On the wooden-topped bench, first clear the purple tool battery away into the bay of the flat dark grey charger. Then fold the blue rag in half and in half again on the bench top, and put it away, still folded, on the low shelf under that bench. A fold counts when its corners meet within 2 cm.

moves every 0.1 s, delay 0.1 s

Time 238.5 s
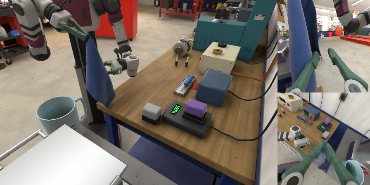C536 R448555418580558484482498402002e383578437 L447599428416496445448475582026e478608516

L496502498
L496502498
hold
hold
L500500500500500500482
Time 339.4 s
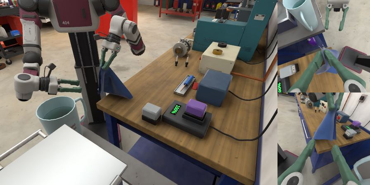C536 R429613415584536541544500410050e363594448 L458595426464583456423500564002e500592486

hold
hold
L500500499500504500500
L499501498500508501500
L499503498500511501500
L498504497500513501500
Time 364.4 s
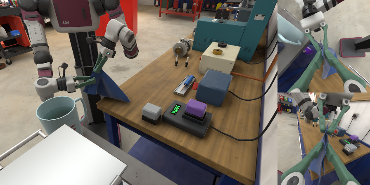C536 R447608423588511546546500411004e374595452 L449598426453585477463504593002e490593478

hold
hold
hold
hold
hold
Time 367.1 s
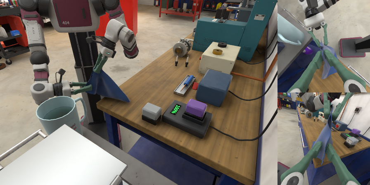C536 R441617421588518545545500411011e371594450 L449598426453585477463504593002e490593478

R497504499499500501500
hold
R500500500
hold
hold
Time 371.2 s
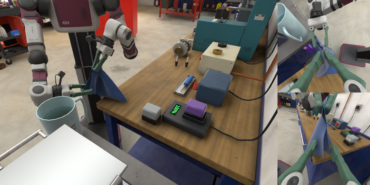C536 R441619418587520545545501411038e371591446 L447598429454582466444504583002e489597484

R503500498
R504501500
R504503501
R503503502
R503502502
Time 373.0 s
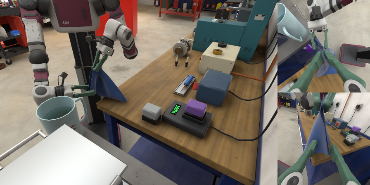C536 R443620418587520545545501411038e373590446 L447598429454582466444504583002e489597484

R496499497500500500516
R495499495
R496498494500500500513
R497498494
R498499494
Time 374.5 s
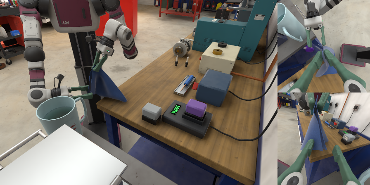C536 R442619413587519545545500411056e374583438 L447598429454582466444504583002e489597484

hold
hold
hold
R500499500500500500492
R500499500500500500490
R500498500
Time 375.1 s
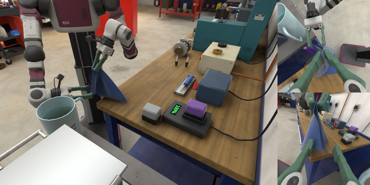C536 R442619413587519545545500411056e374583438 L447598429454582466444504583002e489597484

R501498501
R502498501500500500488
R503498502500500500491
R504499502
R505501502500500500496
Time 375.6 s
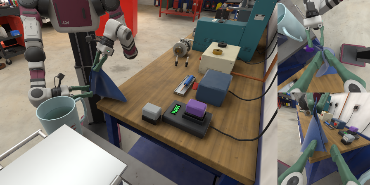C536 R442618413587519545545500411038e374584440 L447598428454582466444504583002e489597484

R505501501
R505501501500500500496
R506501501
R506501501500500500496
R505500501
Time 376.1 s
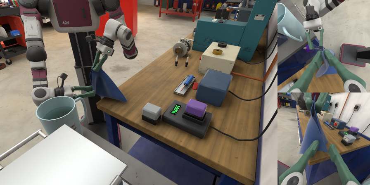C536 R445619414587519545545501411030e376583439 L447598428454582466444504583002e489597484

R505501501
R504501501
R502500500
hold
hold
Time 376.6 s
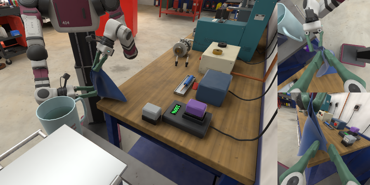C536 R448619414587519545546500411026e379581438 L447598429454582466444504583002e489597484

hold
R500501501500500500496
R500501501500500500492
R500501502
R500501502500500500490
R500501503500500500490
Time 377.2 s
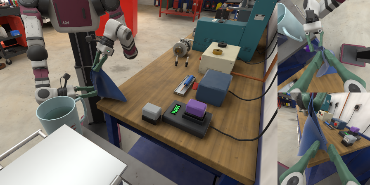C536 R448620415587519545546500411017e378582439 L447598429454582466444503583002e489597484

R500501503
R499501503
hold
R500500501
R500500501
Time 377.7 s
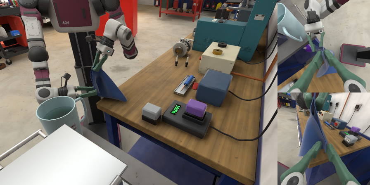C536 R448620416587519545546500411014e377584440 L447598429454582466444504583002e489597484

hold
hold
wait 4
R498499498500500500516
R496499496500500500532
R493498495
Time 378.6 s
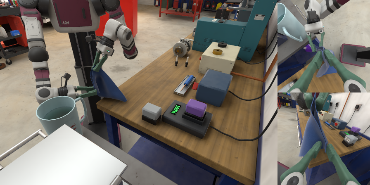C536 R447620416587519545546500411014e377584440 L447598429454582466444504583002e489597484

R491498495500500500540
R490498497500500500540
R490498499500500500540
R492499502500500500540
R494499505500500500540
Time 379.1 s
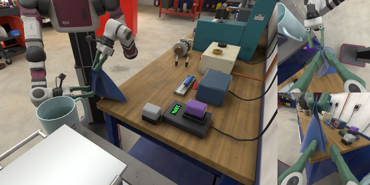C536 R443619414587520545545500411042e374585440 L447598428454582466444503583002e489597484

R495499507500500500540
R496500506500500500536
R498500505
R499500503
hold
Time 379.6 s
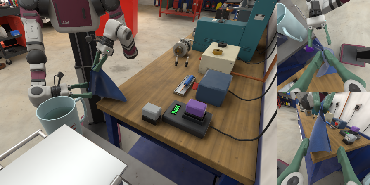C536 R440619417587520544545500411087e371590445 L447598429454582466444504583002e489597484

hold
hold
hold
hold
hold
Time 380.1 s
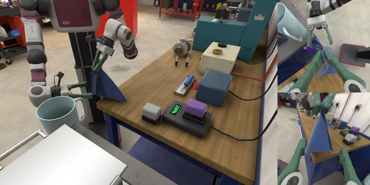C536 R440619417587520545545500411096e371590445 L447598428454582466444504583002e489597484

hold
hold
hold
hold
hold
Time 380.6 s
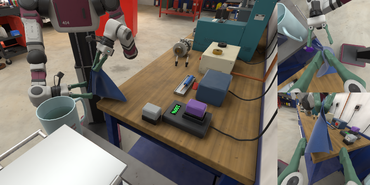C536 R440619417587520545545500411096e371590445 L447598429454582466444504583002e489597484

hold
hold
hold
hold
hold
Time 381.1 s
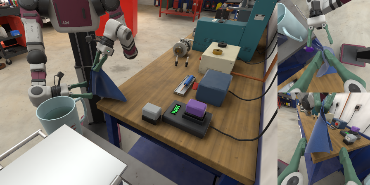C536 R440619417587520545545500411096e371590445 L447598429454582466444504583002e489597484

hold
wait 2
R500500500500500500488
R500500499
R501499498500500500480
R502499498
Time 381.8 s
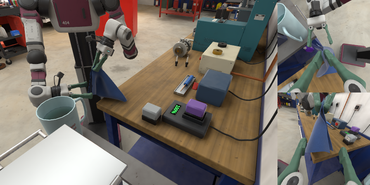C536 R440619416587520545545500411087e371590444 L447598429454582466444504583002e489597484

R502499498
R504499499
R505500500
R505501502
R505501503
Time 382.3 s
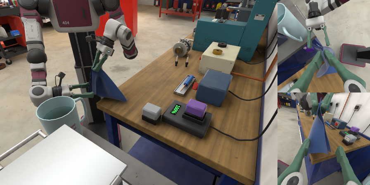C536 R442619416587520545545500411076e373589444 L447598428454582466444504583002e489597484

R506501503
R506501503
R506501503
R505501503
R505501503
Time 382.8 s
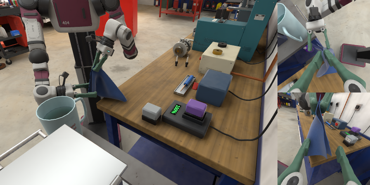C536 R445619418587520545545500411076e375589444 L447598429454582466444504583002e489597484

R504501502
hold
hold
hold
hold
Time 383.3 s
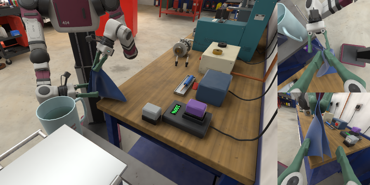C536 R447619418587520545545500411076e376589445 L447598428454582466444504583002e489597484

hold
hold
hold
hold
hold
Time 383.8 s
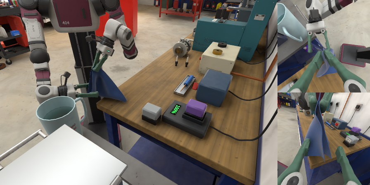C536 R447619418587520545545500411076e375589445 L447598429454582466444504583002e489597484

hold
hold
hold
R500500501500500500492
hold
R499500502500500500484
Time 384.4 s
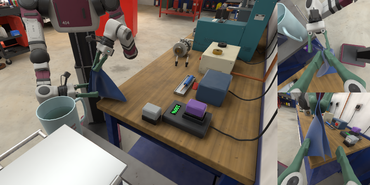C536 R447620418587520545545500411076e375589445 L447598428454582466444504583002e489597484

R498500503
R498500504500500500488
R499500504
R499500502500500499496
R498499501
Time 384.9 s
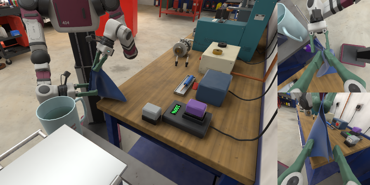C536 R446620420587519544545500411053e374591447 L447598429454582466444504583002e489597484

R496499501500500500495
R494499501
R494499501500500500495
R494499500
R495499500
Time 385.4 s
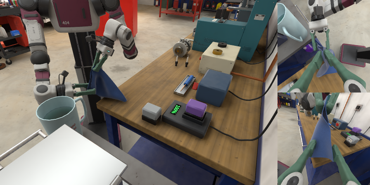C536 R443619420587519544545500411044e372593449 L447598429454582466444504583002e489597484

R497499501
hold
R499500500
hold
hold
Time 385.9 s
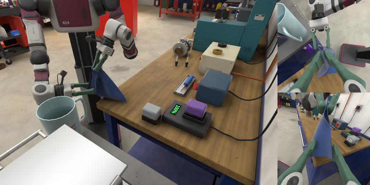C536 R442619420587519544545500411044e372593449 L447598429454582466444504583002e489597484

hold
R500500498500500500512
R500499496500500500522
R500499492
R499499489
R498499488
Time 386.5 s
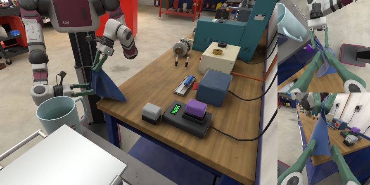C536 R442619417587519545545500411048e372590445 L447598429454582465444504583002e489597484

R498498488500500500509
R499498489
R500499492500500500489
R500500495
R501500497
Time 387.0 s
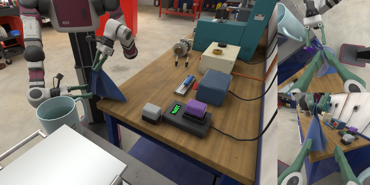C536 R441618412587519545546500411057e374582438 L447598428454582466444504583002e489597484

R502500499
R502501501
R503501502
R505501503
R506501504
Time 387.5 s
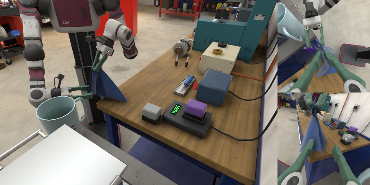C536 R443618412587519545545500411054e376581437 L447598428454582466444504583002e489597484

R506501503
R506501503
R505501503
R503501502
R502501501
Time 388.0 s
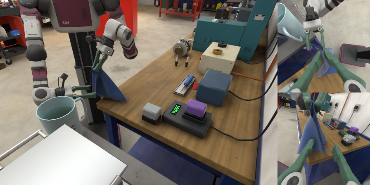C536 R446619414587519545545500411054e377582438 L447598429454582466444504583002e489597484

R502500501
hold
hold
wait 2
R499500501500500500492
R499500502500500500484
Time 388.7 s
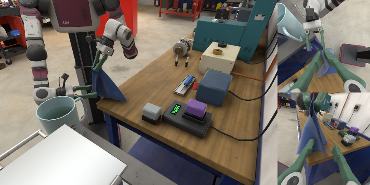C536 R446619414587519545545500411054e378582438 L447598429454582466444504583002e489597484

R498500503
R498500504500500500478
R498500504
R498499503500500500477
R498500503
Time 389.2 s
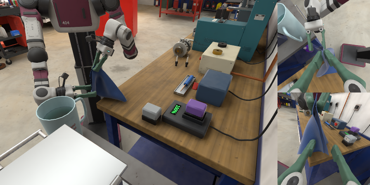C536 R446619416587519545545500411044e376586441 L447598429454582466444503583002e489597484

R499500503
R499500503
hold
hold
hold
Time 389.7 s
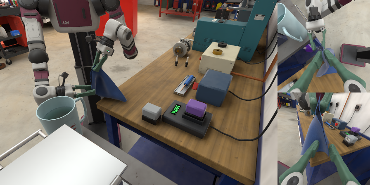C536 R445619417587519545545500411028e375588444 L447598429454582466444504583002e489597484

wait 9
R500500500500500500494
R500500501
R499500501500500500490
R499500502
R498500503500500500490
R498500503
R499499503500500500497
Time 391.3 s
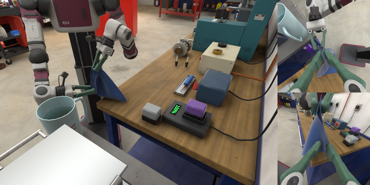C536 R444619418587519545545500411015e374589445 L447598428454582466444503583002e489597484

hold
R500500502
hold
hold
hold
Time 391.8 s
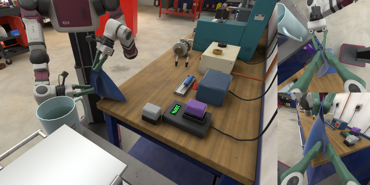C536 R444619419587519545545500411012e374591446 L447598429454582466444503583002e489597484

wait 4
R499500500
hold
hold
R500500500500500500494
R500500501500500500494
R499500502500500500494
R499500502
R499499502
hold
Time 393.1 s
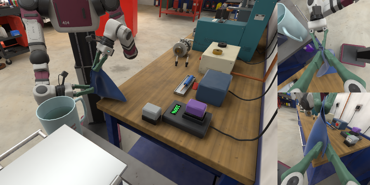C536 R444619419587519545545500411003e373592447 L447598429454582466444503583002e489597484

hold
hold
hold
hold
hold
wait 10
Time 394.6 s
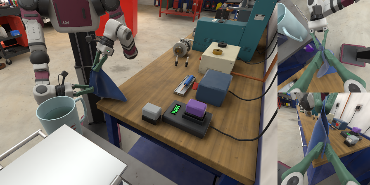C536 R444619420587519545545501411003e373592447 L447598429454582466444504583002e489597484

hold
hold
hold
hold
hold
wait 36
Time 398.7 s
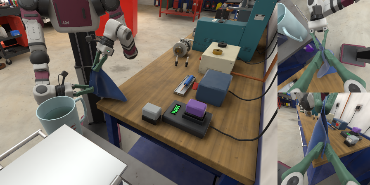C536 R444619420587519545545501411003e373592447 L447598429454582466444504583002e489597484

hold
hold
hold
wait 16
R500495501498498501500 L502497503500498500500
R500490501497495502500 L504495505499496501500
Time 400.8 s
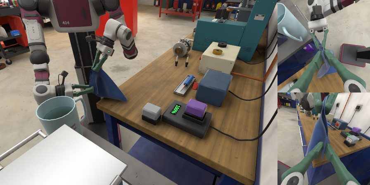C536 R444619420587519545545501411003e373592447 L447598429454582466444504583002e489597484

R500488502497493503500 L504494507499495501500
R500486502497493504500 L505493507500495501500
R501485502497492504500 L506492507499494502500
R501484502496491504500 L505491508499493502500
R501482503496490504500 L506491509500493502500
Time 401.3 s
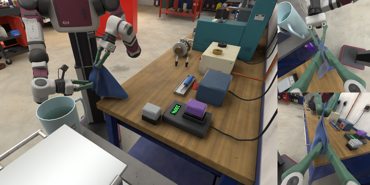C536 R444611421579529555558498418003e375587443 L450594432456580459435503576002e496595487

R501481504495490505500 L507491510499493502500
R502479505495489505500 L507490510499492502500
R502478505495488505500 L508489511499491503500
R503478505495491504500 L509489511499492503500
R503479505495494502500 L509490510500494503500
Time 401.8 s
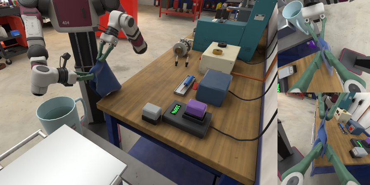C536 R445601423564540565572497431003e379581438 L454589437460578452425502566002e505591491

R504479506496499500500 L508490510500497503500
R504479507496502499500 L508490510500498503500
R505481507497503498500 L508491510500499503500
R506482506497504498500 L508491508499499503500
R506483505497503498500 L508492506499499502500
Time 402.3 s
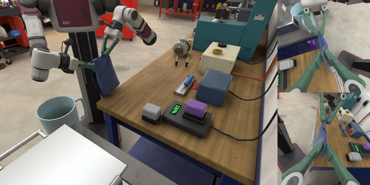C536 R447590426563546562573492432003e382581439 L458583443458575449421498561002e519579498

R506485504498503499500 L508493504499499502500
R505487502498502500500 L507494503499499502500
R505488501498502500500 L506494502499499501500
R505489502498502500500 L505494502498499501500
R505490502498501500500 L504495502
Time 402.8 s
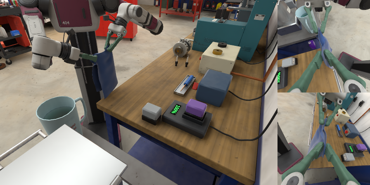C536 R451582428567549556569488429003e384582441 L462579445457573447420496560002e528566507

R503493501
L501499500
R499500499500500500500 L501500499500500500500
hold
hold
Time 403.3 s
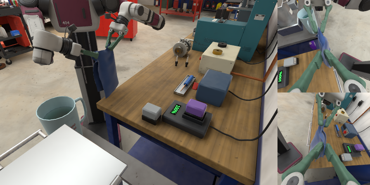C536 R452579429567551555569486429003e385581441 L464578445456571446420496559002e530561511

hold
hold
hold
hold
hold
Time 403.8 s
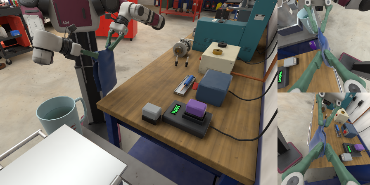C536 R452579429567551555569486429003e385581441 L464578445456571445420496559002e530561511

hold
hold
hold
hold
hold
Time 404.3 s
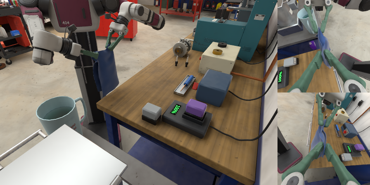C536 R452579429567551555569486429003e385581441 L464578445456571445420496559002e530561510

hold
hold
hold
hold
hold
